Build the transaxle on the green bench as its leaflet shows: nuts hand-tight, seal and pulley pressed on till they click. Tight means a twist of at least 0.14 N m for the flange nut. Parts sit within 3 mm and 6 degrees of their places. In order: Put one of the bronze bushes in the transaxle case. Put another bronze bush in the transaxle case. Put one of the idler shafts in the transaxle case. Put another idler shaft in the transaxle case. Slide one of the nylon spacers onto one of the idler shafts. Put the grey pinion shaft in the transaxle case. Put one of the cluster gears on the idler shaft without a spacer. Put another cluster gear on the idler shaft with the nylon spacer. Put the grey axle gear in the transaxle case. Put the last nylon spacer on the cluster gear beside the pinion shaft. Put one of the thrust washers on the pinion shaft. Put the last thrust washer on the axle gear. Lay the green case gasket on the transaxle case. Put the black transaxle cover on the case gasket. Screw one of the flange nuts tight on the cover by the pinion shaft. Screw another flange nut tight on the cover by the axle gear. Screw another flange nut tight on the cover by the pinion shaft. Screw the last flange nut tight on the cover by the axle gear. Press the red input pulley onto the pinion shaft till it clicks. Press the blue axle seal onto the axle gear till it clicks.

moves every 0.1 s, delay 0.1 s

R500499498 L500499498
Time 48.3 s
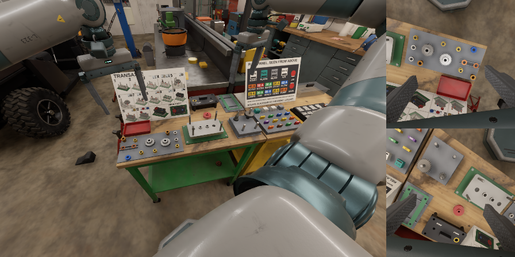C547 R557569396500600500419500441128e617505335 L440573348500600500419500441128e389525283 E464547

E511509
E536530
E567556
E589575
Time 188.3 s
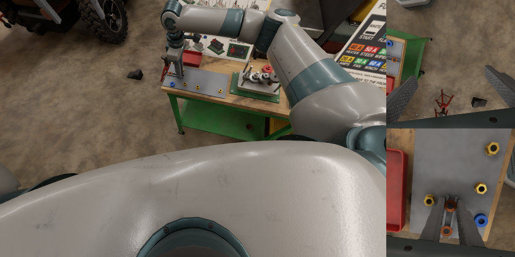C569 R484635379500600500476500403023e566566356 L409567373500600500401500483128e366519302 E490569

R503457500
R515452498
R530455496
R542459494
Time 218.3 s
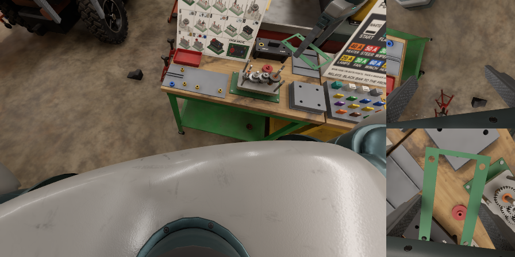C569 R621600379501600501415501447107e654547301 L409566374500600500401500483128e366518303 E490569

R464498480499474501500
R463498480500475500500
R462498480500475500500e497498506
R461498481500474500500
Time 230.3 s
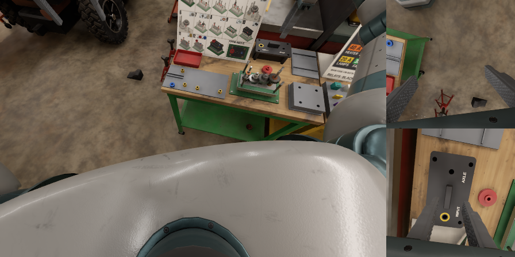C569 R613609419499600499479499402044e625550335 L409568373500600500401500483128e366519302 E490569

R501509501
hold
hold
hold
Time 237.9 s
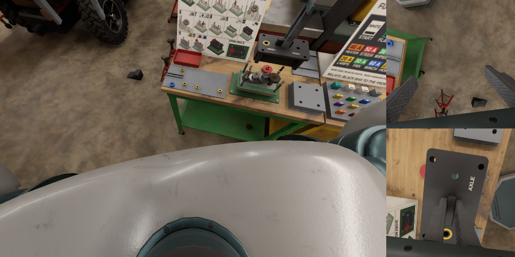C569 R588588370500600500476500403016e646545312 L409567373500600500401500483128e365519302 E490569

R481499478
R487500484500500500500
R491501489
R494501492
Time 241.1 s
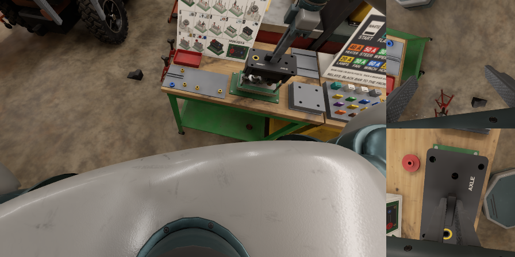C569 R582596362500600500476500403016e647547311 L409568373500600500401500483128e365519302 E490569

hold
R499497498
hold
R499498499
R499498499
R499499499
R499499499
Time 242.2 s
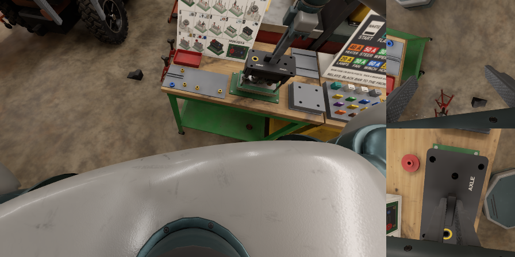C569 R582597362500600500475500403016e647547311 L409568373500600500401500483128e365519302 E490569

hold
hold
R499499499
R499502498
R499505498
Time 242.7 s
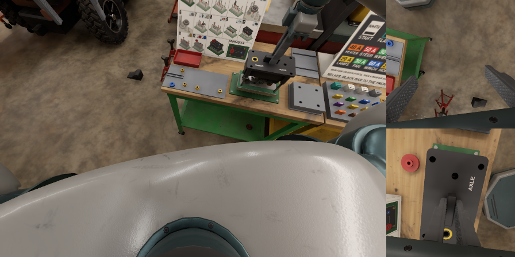C569 R582598362500600500475500403016e647547311 L409568373500600500401500483128e365519302 E490569

R500506498
R500506499
R500505499
R500505499
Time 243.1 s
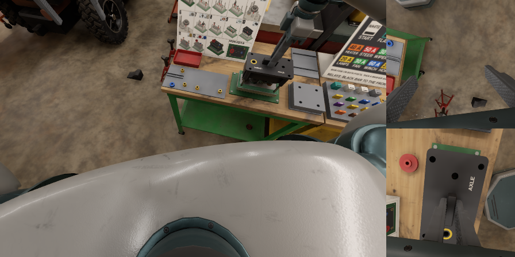C569 R582601362500600500476500403016e648548310 L409568373500600500401500483128e365519302 E490569

R499504499
R499502499
hold
hold
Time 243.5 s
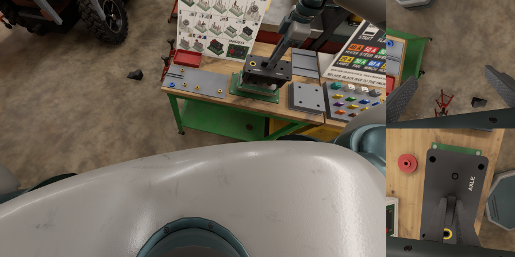C569 R582604362500600500475500403016e648549310 L409568373500600500401500483128e365519302 E490569

hold
R499497499
R499498499
R499499499
R499499498
R499499499
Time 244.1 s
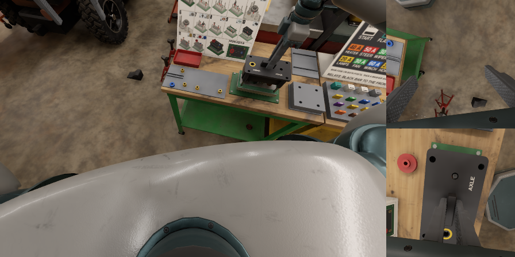C569 R582604362500600500475500403016e648550310 L409568373500600500401500483128e365519302 E490569

R499499499
R499499499
hold
hold
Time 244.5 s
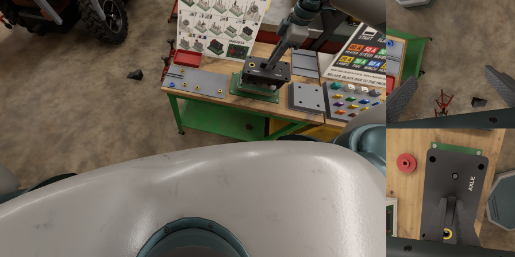C569 R582605362500600500475500403016e648550310 L409568373500600500401500483128e365519302 E490569

hold
R499499498
R499501498
R499502498
R499502498
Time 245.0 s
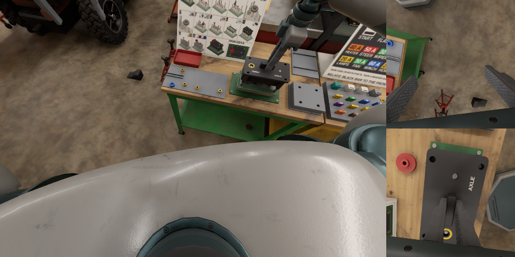C569 R582606362500600500476500403016e648550310 L409568373500600500401500483128e365519302 E490569

R499502498
R499503498
R499503498
R499503498
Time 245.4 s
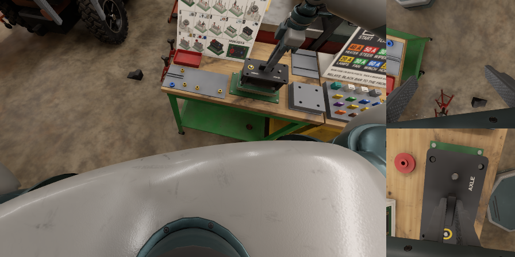C569 R582608362500600500475500403016e648551310 L409568373500600500401500483128e365519302 E490569

R499502498
R499502498
hold
hold
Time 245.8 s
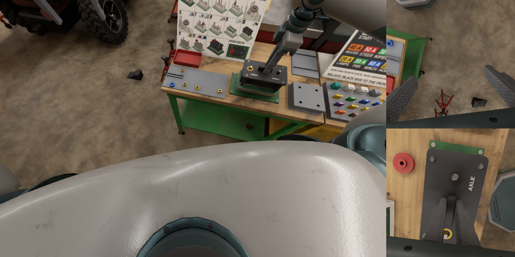C569 R582610362500600500476500403016e648551309 L409568373500600500401500483128e365519302 E490569

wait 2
R499497498
R499498498
R499499498
R499499499
R499499499
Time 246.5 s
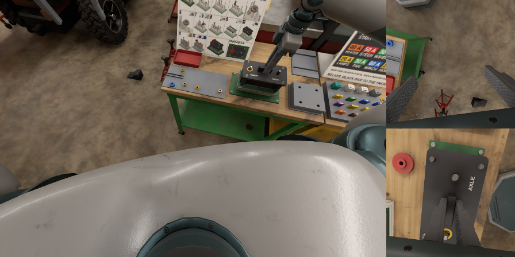C569 R582611362500600500475500403016e648552309 L409568373500600500401500483128e365519302 E490569

hold
R499498499
hold
hold
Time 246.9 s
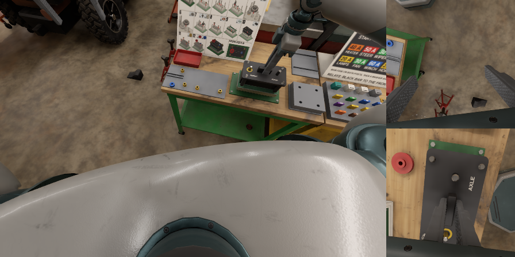C569 R582612362500600500476500403016e648552309 L409567373500600500401500483128e365519302 E490569

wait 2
R499497499
R499498499
R499499499
R499499498
R499499498
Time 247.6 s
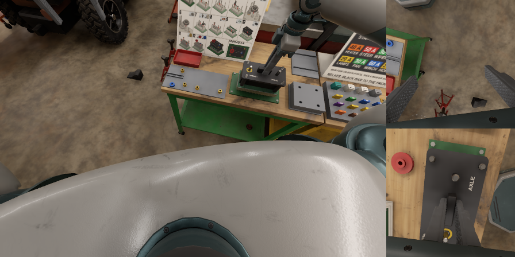C569 R582612362500600500476500403016e648552309 L409568373500600500401500483128e365519302 E490569

hold
hold
hold
hold
hold
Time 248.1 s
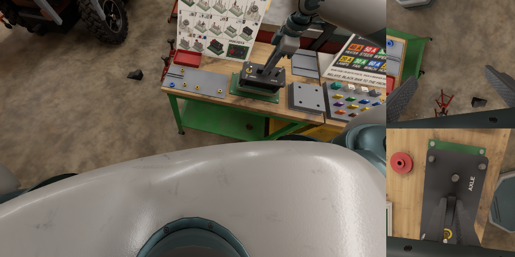C569 R582613362500600500475500403016e648552309 L409568373500600500401500483128e365519302 E490569

R499497499
R499498498
hold
R499499498
hold
R499500498
R499501498
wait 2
R499499499
R499500499500500500520
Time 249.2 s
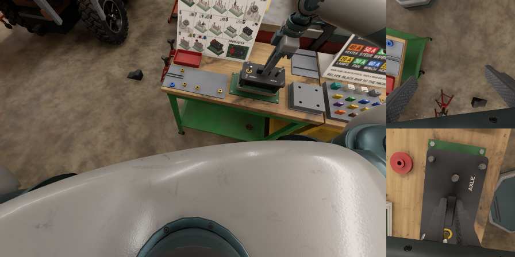C569 R582613362500600500475500403016e648553309 L409568374500600500401500483128e366519303 E490569

hold
hold
hold
hold
hold
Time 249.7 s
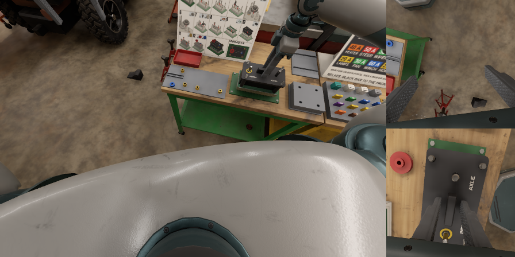C569 R582614362500600500475500403036e648553310 L409568374500600500401500483128e366519303 E490569

R500497499
R500485499
R499471499
R494461497
R489460495e493486511 Le502502502
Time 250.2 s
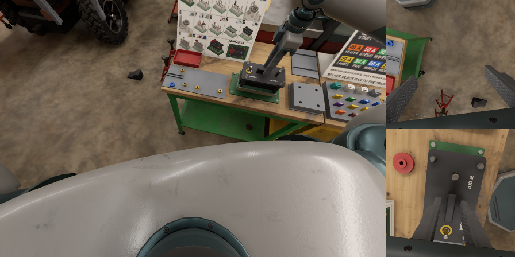C569 R582609362500600500475500403036e648552310 L409568374500600500401500483128e366519303 E490569

R489471494
R493484496
hold
hold
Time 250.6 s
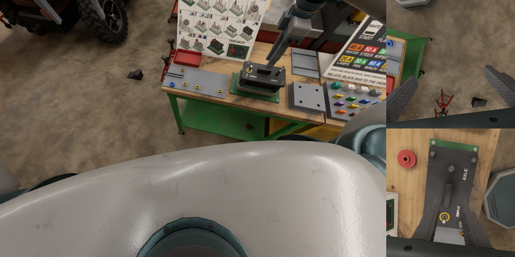C569 R579599361500600500476500403036e647548312 L409567374500600500401500483128e366519303 E490569

hold
hold
R494499498500492500500
R489499497500484500500
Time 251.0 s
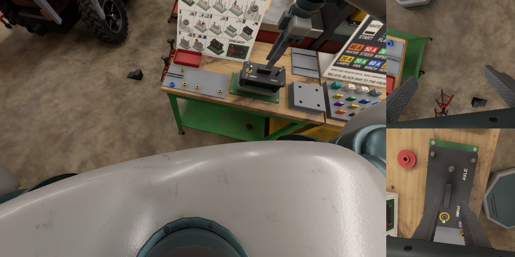C569 R579599361500600500476500403036e647547312 L409567374500600500401500483128e366519303 E490569

R485499496500478500500
R484499496500476500500
R483499496500476500500
R483499497500476500500
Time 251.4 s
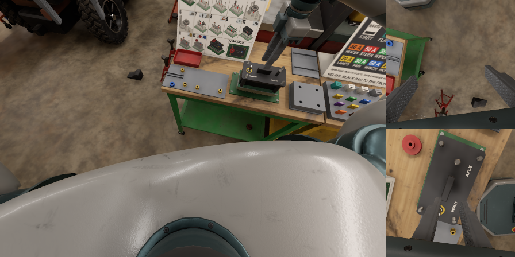C569 R574599360500600500499500400036e645548315 L409567374500600500401500483128e366519303 E490569

R484500497500476500500
R484500497500476500500
R485501497500476500500
R485500496500476500500
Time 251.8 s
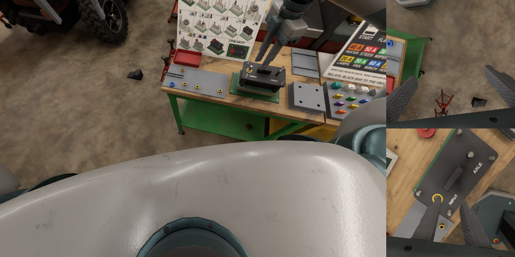C569 R569600360500600500529500404036e641549319 L409567374500600500401500483128e366519303 E490569

R485501496500476500500
R485501495500476500500
R484501495500476500500
R484500496500476500500
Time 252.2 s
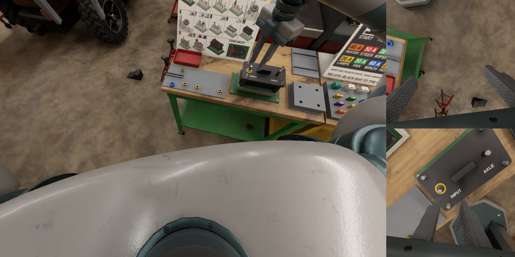C569 R564600359500600499551499414036e639549322 L409567373500600500401500483128e366519303 E490569

R484499496500476500500e490498511
R485499496500476501500
R484499496500476501500
R484500496500476501500
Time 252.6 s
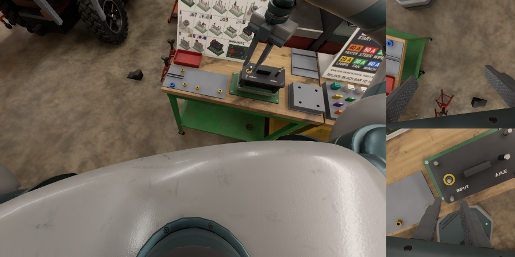C569 R559601358500600499572500431036e636550325 L409568373500600500401500483128e366519302 E490569

R484499497501476500500
R485499497501476500500
R485499497501476500500
R485500497500476500500
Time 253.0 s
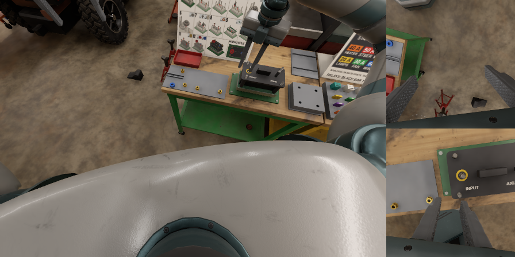C569 R555602357500600500588500453036e633551328 L409568373500600500401500483128e366519302 E490569

R484500497500476500500
R485499497500476500500
R485499496500476500500
R485499496500476500500
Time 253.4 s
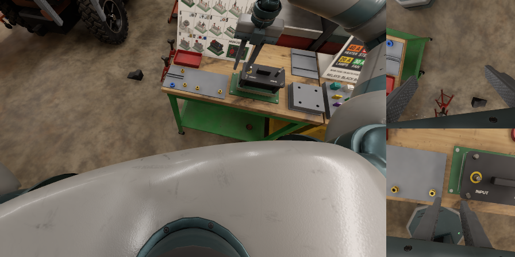C569 R550602356500600500598500479036e629552331 L409568373500600500401500483128e366519302 E490569

R485499496500476500500
R485500496500476500496
R486505497500475500500
R488511497500475500500
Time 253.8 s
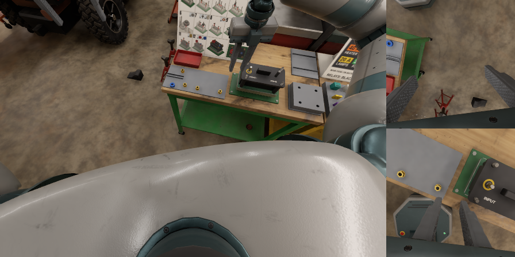C569 R545602355500600500600500506032e626552335 L409568373500600500401500483128e366519302 E490569

R489515497500475500500
R491517497500476500500
R491517497500476501500e494508504
R491518498500476501500
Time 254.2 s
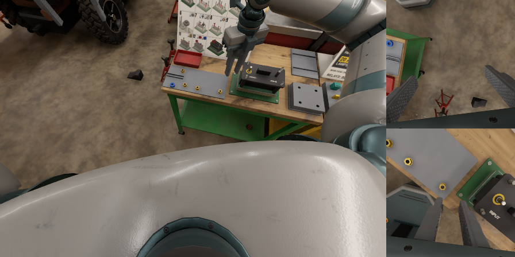C569 R541607355501600500594500533032e623555337 L409568373500600500401500483128e366519302 E490569

R490517498500475501500
R490517498500475500500
R490517498500475500500
R491518498500477500500
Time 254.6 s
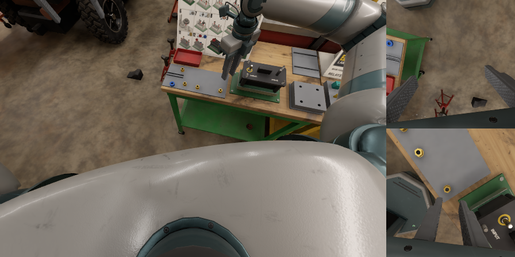C569 R538612354500600499579500561032e620557338 L409566373500600500401500483128e366518302 E490569

R493520498500480500500
R496523498501485500500
R498525498501488500500
R498525498501489501500
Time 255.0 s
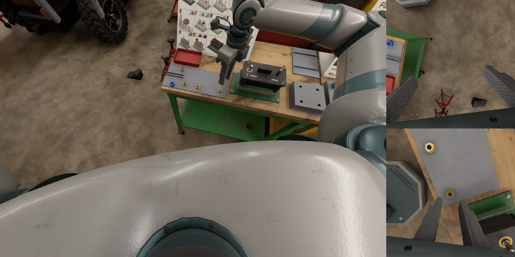C569 R536618354501600500567500575032e619559339 L409566373500600500401500483128e366518302 E490569

R499526498500490500500
R499524499500490500500
R500517499500493500500
hold
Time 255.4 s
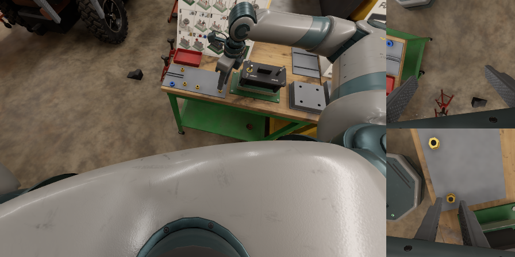C569 R536626354501600500557500582032e618564338 L409566373500600500401500483128e366518303 E490569

hold
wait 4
R501500500
hold
hold
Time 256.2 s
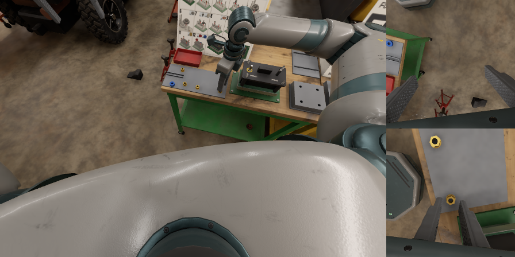C569 R536628354500600500556500583032e619565338 L409566373500600500401500483128e366518302 E490569

hold
R500505499
R500510499
R499516499500501500500
R499516499500501500496
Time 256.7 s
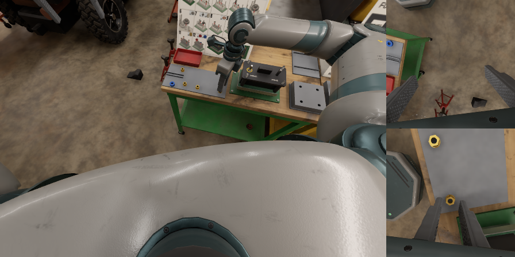C569 R536629354500600500556500583032e619566337 L409566373500600500401500483128e366518303 E490569

R499514499
R500510499
R500507499
R500505499
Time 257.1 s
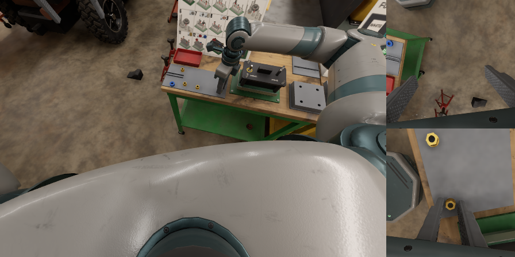C569 R536634354500600500556500583028e618569337 L409566373500600500401500483128e366518302 E490569

hold
hold
hold
hold
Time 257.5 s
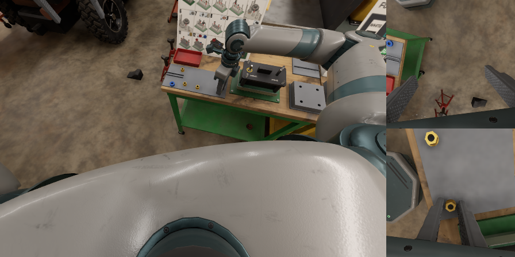C569 R536636354500600500556500583028e618569337 L409566373500600500401500483128e366518302 E490569

R500499499500500500492
hold
hold
R501499500
R501500500500500500480
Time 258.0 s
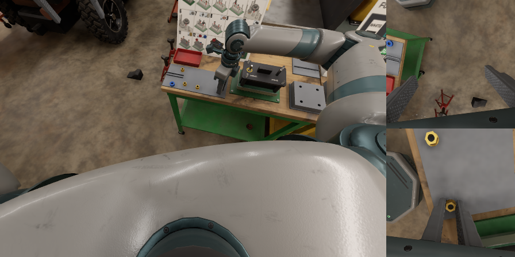C569 R536636354500600500556500583020e618569337 L409566373500600500401500483128e366518303 E490569

hold
R500499499
hold
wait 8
R500492499
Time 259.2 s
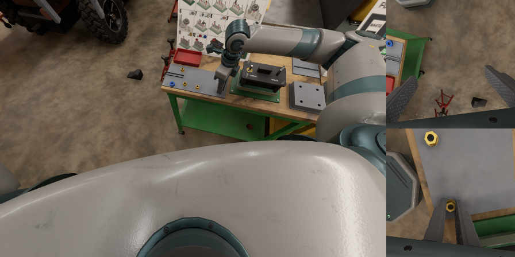C569 R536636354500600499556500583016e618569337 L409566373500600500401500483128e366518302 E490569

R501483500
R504465500
R507449500
R510437500
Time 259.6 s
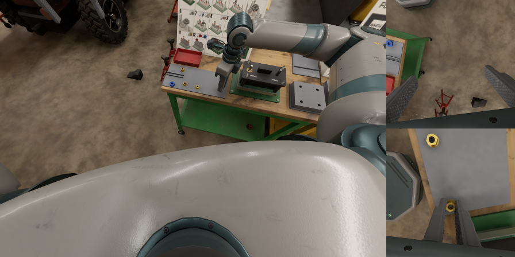C569 R536630354500600500556500583016e619567337 L409566373500600500401500483128e366518302 E490569

R512434499500500500500e507463501
R516445500
R521458500
R526470502
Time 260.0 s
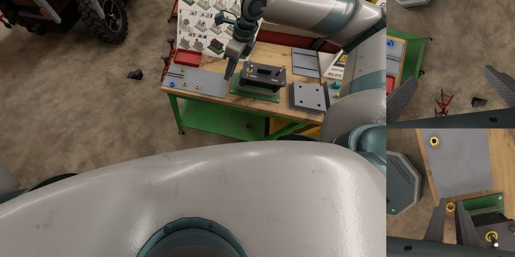C569 R540610355500600500556500583016e622556337 L409567373500600500401500483128e366518303 E490569

R528476503
R530485503
R532493502
R533500500
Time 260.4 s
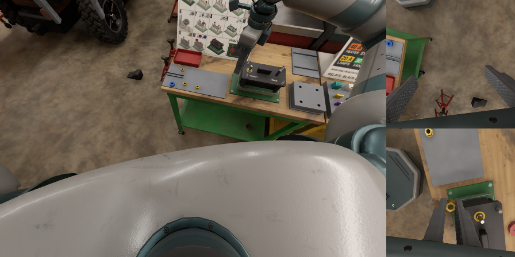C569 R549603356500600500556500583016e628552332 L409567373500600500401500483128e366518302 E490569

R532502500
R524503500
R516505500
R508506499
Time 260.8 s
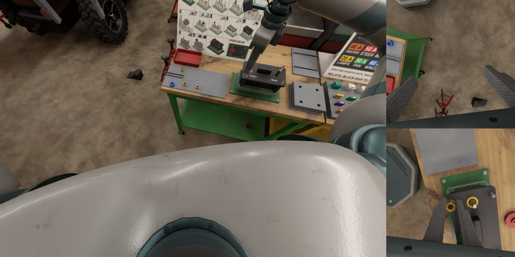C569 R559604356500600500556500583016e636552325 L409567373500600500401500483128e366518303 E490569

R505507499
hold
hold
R500500499
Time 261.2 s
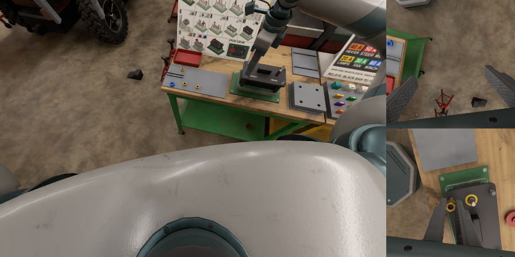C569 R561606356500600500556500583016e638552323 L409567373500600500401500483128e366518303 E490569

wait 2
R499500499
R499501499
hold
R499502500
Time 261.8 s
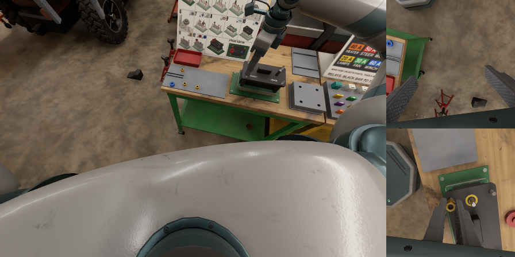C569 R561607356500600500556500583016e638553323 L409567373500600500401500483128e366518303 E490569

hold
R499502500
hold
hold
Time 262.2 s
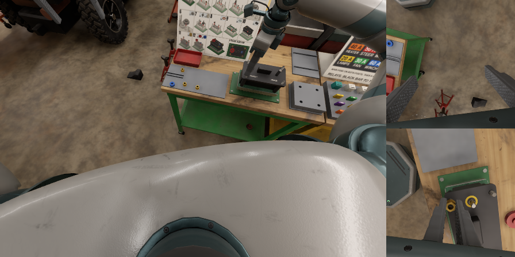C569 R560608357500600500556500583016e637553323 L409567373500600500401500483128e366518303 E490569

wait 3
R499500499
R499501499
hold
R500501499
